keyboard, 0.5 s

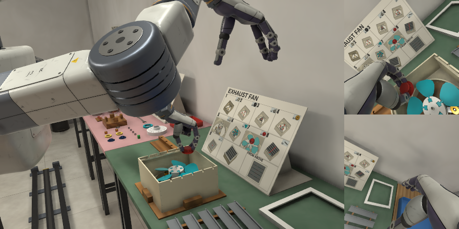R 154 86 677, 0 100 0, 98 0 17, 96, tips 15 -12 123, 21 106 124, 4 106 125, -13 107 122, -28 104 102. L 19 407 942, 1 100 0, -95 1 -31, 20, tips 15 -28 124, 24 -64 126, 6 -62 125, -10 -43 56, -22 -42 51. Base. Camera 1346, -2 29 96, 100 8 0

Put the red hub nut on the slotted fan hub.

L> a38 f18 s38 q26 x15
